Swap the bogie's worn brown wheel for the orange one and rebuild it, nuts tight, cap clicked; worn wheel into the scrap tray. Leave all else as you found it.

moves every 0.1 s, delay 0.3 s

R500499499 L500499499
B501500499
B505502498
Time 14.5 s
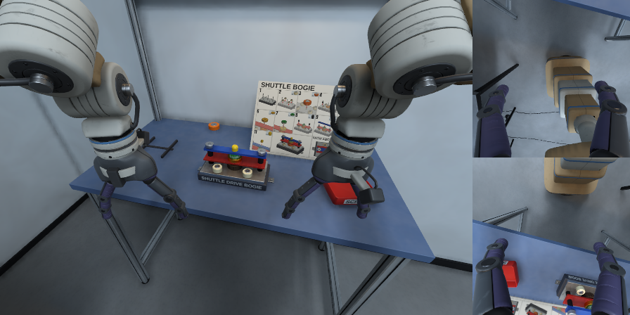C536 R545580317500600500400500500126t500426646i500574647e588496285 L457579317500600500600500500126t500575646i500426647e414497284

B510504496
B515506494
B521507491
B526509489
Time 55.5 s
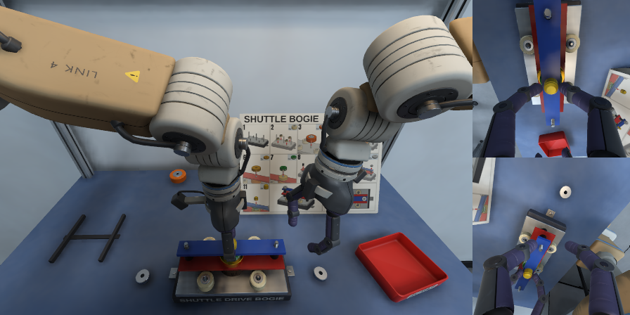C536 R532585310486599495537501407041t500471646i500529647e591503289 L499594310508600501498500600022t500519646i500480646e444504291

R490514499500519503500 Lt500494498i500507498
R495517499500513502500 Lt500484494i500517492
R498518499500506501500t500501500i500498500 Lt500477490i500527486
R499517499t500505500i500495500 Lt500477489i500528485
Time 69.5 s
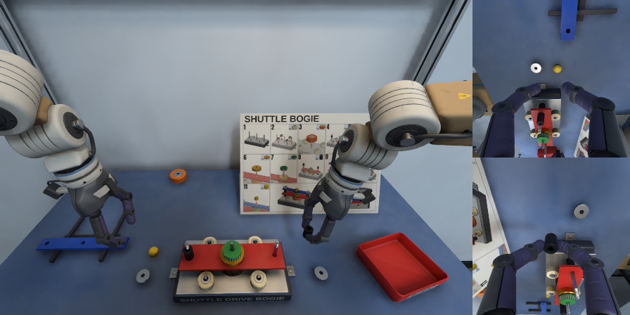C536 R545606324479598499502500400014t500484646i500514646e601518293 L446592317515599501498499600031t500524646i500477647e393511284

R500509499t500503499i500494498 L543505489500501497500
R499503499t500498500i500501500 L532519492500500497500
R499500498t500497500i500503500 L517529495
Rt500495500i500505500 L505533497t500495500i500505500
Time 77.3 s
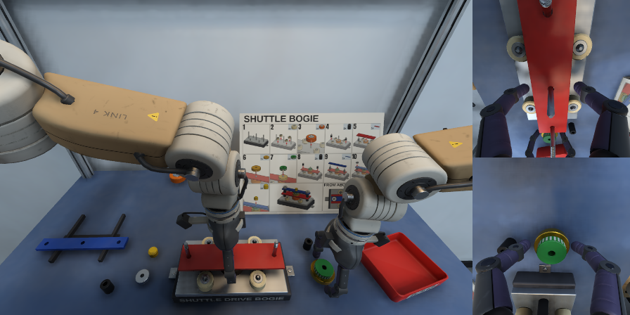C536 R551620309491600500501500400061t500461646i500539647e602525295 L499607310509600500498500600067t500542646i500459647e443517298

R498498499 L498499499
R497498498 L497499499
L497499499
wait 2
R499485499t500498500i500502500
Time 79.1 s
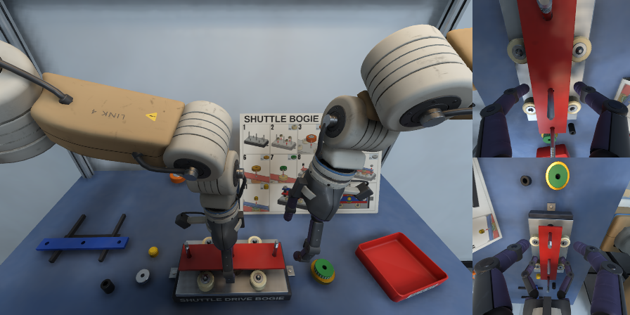C536 R527588311481598500502500400066t500458646i500541646e592506291 L499607311509600500498500600067t500542646i500459647e443517298

R500527499t500505500i500495500 Lt500495500i500505500
R500521499 L500498498
R500515499t500505500i500495500e499507503 Lt500495500i500505500
R500507499t500505500i500495500e499502501 Lt500495500i500505500
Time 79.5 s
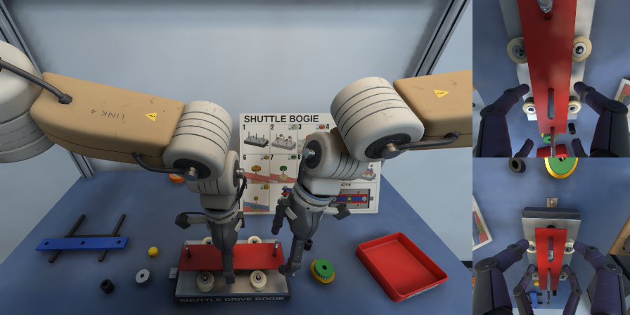C536 R524601311479598500502500400066t500459646i500541646e588514296 L499607310509600501498500600067t500542646i500459647e443517298

Rt500505500i500495500 Lt500495500i500505500
Rt500501500i500495500 Lt500495500i500505500
Rt500503500i500494499 Li500505499
Rt500513497i500480495 Lt500488497i500519495
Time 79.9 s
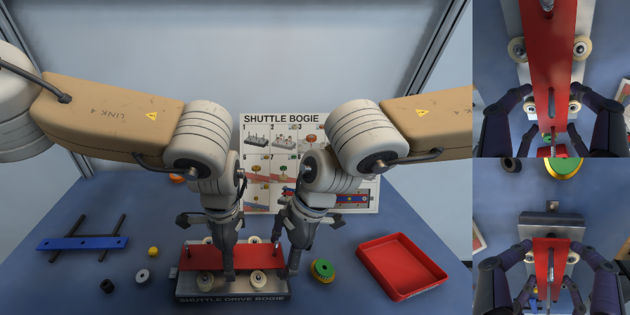C536 R524606311479598500502500400054t500465646i500536647e587518298 L499606310509600501498500600055t500536646i500464647e443517298

R499499499t500524493i500466488 Lt500477493i500534489
Rt500531489i500457482 Lt500469489i500544482
R499495499 L499495499
R499491499t500531489i500456482 L499491499t500468489i500544481
R500486498 L500485499
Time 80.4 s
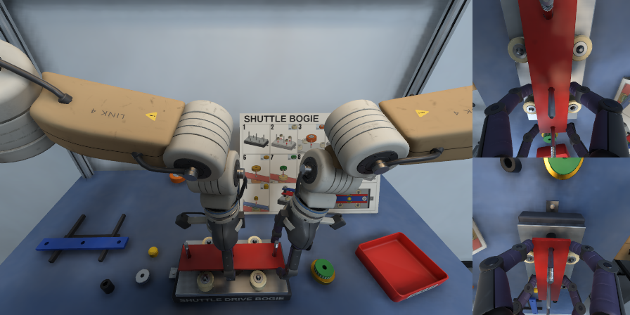C536 R524606311479598500502500400050t500467645i500533646e588518298 L499607310509600501498500600049t500533646i500467646e443517298

R500481498 L500480498t500469489
R500479499 L499478499
R499478499 L499478499
R499478499 L499478499
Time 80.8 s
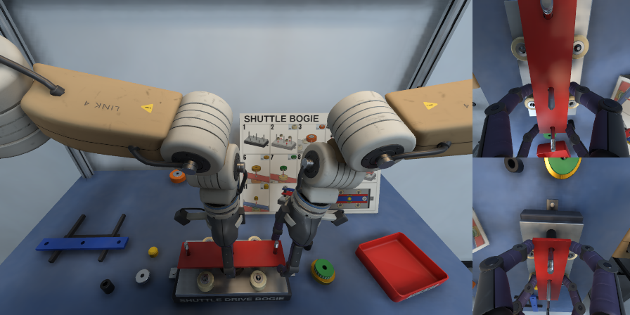C536 R524603311479598500502500400049t500467645i500533646e588516297 L499603310509600501498500600049t500533646i500467646e443515297

R499479499t500524493i500466488 L499478498
R499483498t500508499i500488498 L500482498
R500487499t500499500i500501500 L500486499500501501500
R499493499t500497500i500503500
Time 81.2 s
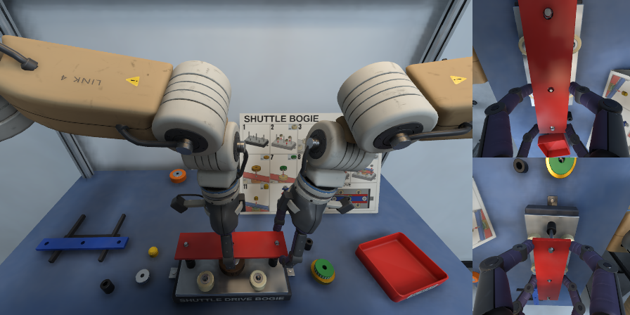C536 R524594311479598500502500400049t500467645i500533646e589511295 L499594310509600501498500600049t500533646i500467646e442510295

R499496499t500495500i500504500 L499496499500500500500
Rt500492500i500507500
hold
Rt500496500i500504500
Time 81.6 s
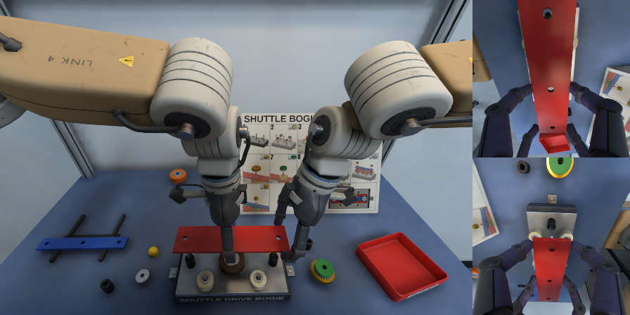C536 R524590311479598500502500400055t500465645i500536646e589509293 L499590310508600501499500600049t500533646i500467646e442507293

hold
L495498499t500471490i500541483
L487497499t500473491i500539485
R499499499500502500500 L473496499500500499500t500474492i500538487
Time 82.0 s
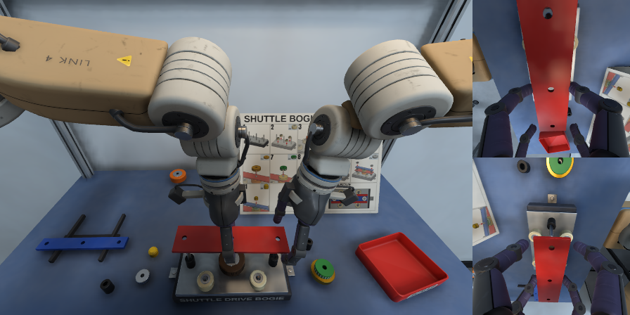C536 R524590311479598500502500400067t500458645i500542646e589508293 L499590310508600500498500600049t500533646i500467646e442507293

R497498499500504500500 L457495498500500498500t500475492i500537487e456495500
R495497498500508500500 L447495500i500536488
R493497498500513500500 L443495503t500476493i500535488
R492497498500517500500 L443497505
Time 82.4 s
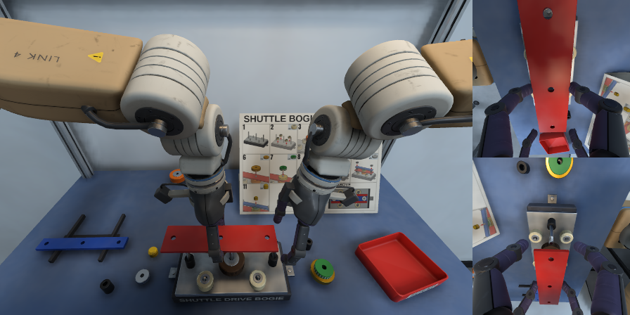C536 R524590311479598500500500400067t500458645i500542646e589509293 L491589310509600501498500600049t500533646i500467646e436507294

R491496498500518500500 L444498507
R491496498500518500500 L444499508
R492497498500518500500 L444499509
R492496498500519500500 L444501509e464505483
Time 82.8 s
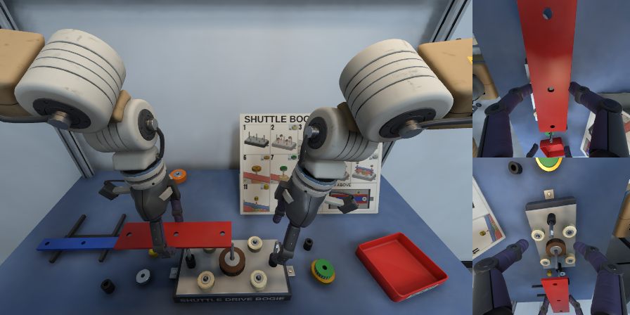C536 R521589311479598504480500402067t500458645i500542646e588509294 L468589312511599501498500600049t500533646i500467646e415506291

R492496498500519500500 L446505509t500477494i500534489e468506483
R492496499500519500500 L447511510e472510486
R492496498500518500500 L448517510e475515489
R492496498500518500500 L450521511e479517492
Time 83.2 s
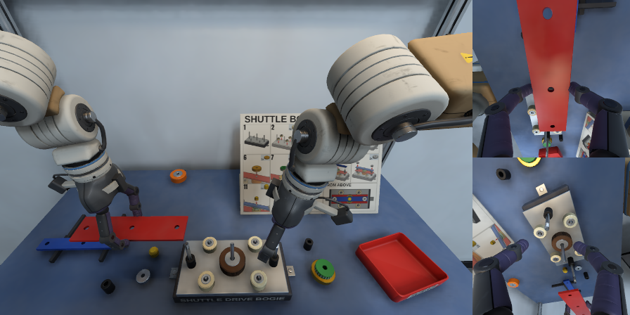C536 R518588311481598509455500411067t500458645i500542646e584508294 L445589316511599500498500600049t500533646i500467646e397508285

R492496498500518500500 L453524511e483517494
R492496499501519500500 L452526511e486516495
R492497499501519500500e483493496 L453527511
R493497498500519500500e483489494 L460527509
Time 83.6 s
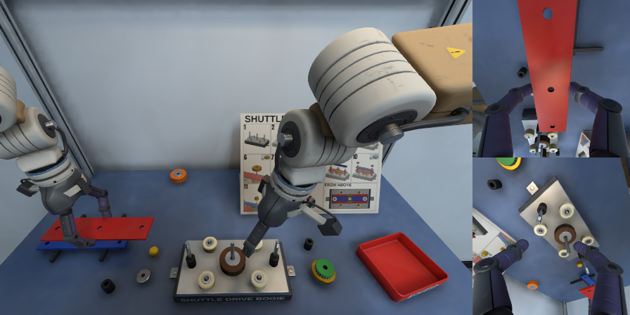C536 R514587310485598514433500426067t500458645i500542646e578507294 L424598321511599500498500600049t500533646i500467646e386514279

R493496498500518501500e483490494 L472530506
R493496498500518501500 L484528503e496523505
R493496498500519500500 L495522501
R492496498500519500500e480496494 L500513500501499500500t500488497i500518496
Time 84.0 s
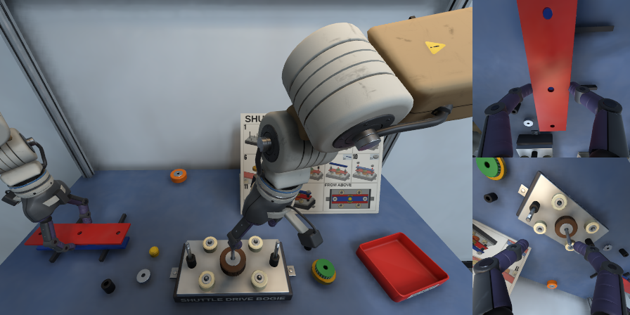C536 R511586311489598518415500447067t500458645i500542646e571504293 L405610326511599500498501600049t500533646i500467646e380521277

R491496498500518500500e480493492 L502505500t500501500i500501500
R490500498500517500500e478494492 L502501499t500502500i500498500
R487506498500517500500e475500495 Lt500504500i500496500
R485520498500512500500e474511501 Lt500508500i500492500
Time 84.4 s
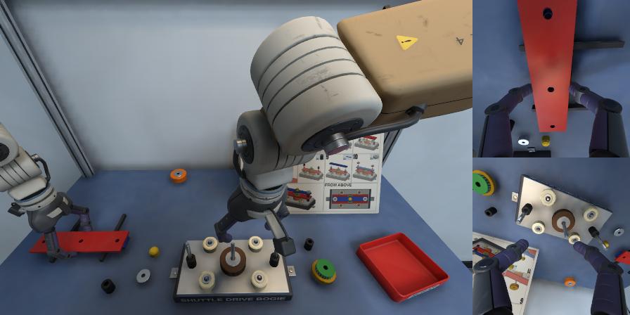C536 R507585310494598520404500471067t500458645i500542646e564501290 L403619327511599500498500600050t500533646i500466646e379528278

R486536498500506501500 Lt500508500
R490545499 L501498499t500505500i500496500
R496545499 Lt500501500
R500537498t500505501i500495501
